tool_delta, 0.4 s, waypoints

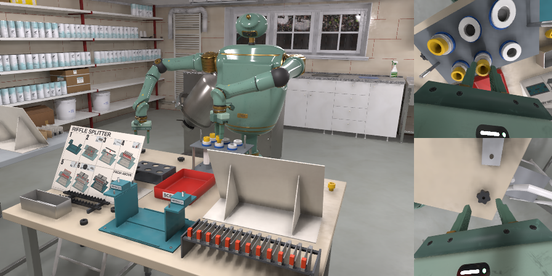R -379 588 2001, 0 100 0, -100 0 -7, 56. L 64 464 1685, 0 100 0, 48 0 -88, 30. Base. Camera 663, 0 27 96, 100 -1 0

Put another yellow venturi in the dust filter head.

R500500500 L500500507500500500496
